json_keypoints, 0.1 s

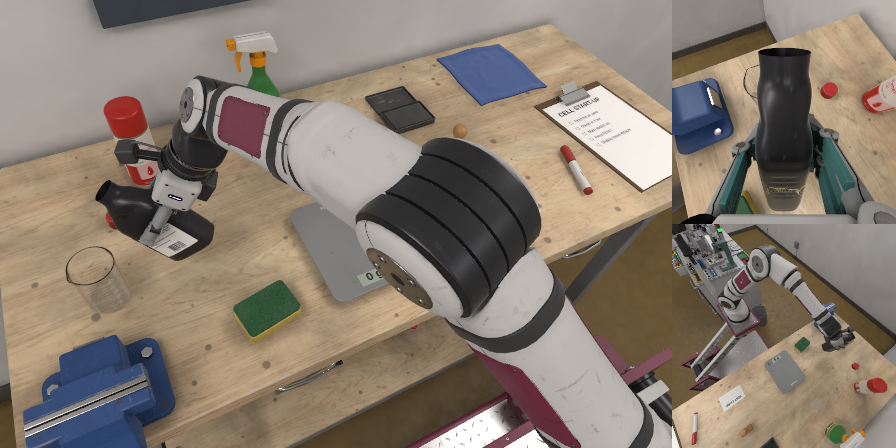R 628 -600 153, 46 -22 -86, -42 -91 0, 45. Camera 610 -82 743, -31 -53 -79, -89 45 5
{"arm": {"points": [573.0, -574.5, 256.7, 641.7, -570.9, 153.2, 614.8, -629.7, 153.5]}}

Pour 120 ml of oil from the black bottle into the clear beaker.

{"arm": {"points": [598.6, -558.9, 250.5, 655.7, -552.7, 141.6, 635.1, -603.5, 141.7]}}
